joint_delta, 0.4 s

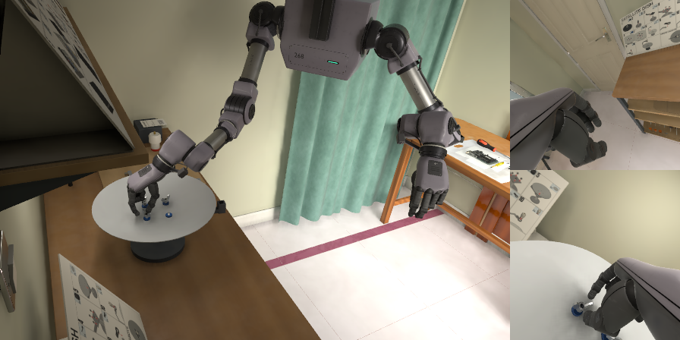R joints 34 -4 52 -34 -55 52, 675 -293 160, 9 -3 -100, 79 -61 9, 9, tips 15 28 124, 22 62 125, 5 43 67, -11 41 59, -27 38 54. L joints -1 43 124 27 -82 33, 461 419 307, 0 0 -100, -98 -20 0, 23, tips 15 -28 124, 22 -66 125, 5 -65 125, -11 -40 66, -27 -38 60. Torso joints 630. Base. Camera 1393 340 857, -80 -32 -50, -42 90 9

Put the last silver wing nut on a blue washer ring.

R495501521508487488500t500501500i500502501m500500507r500500507l500499505 L500500500500500500501t500500500i500500500m500500500r500500500l500500500 B500500500
